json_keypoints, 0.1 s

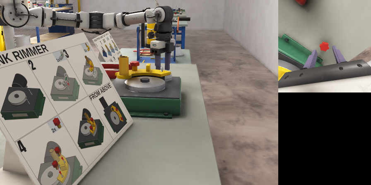R 867 18 67, 1 0 -100, 58 82 1, 51. Base. Camera 929 -1251 369, -12 94 -31, 99 13 -1
{"arm": {"points": [865.9, 18.1, 187.5, 846.4, -10.7, 67.2, 887.5, 47.1, 67.7]}, "base": [0.0, 0.0, 0.000]}

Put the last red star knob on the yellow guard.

{"arm": {"points": [866.4, 18.6, 158.0, 846.7, -9.0, 37.9, 887.2, 46.5, 38.1]}, "base": [0.1, 0.0, 0.000]}
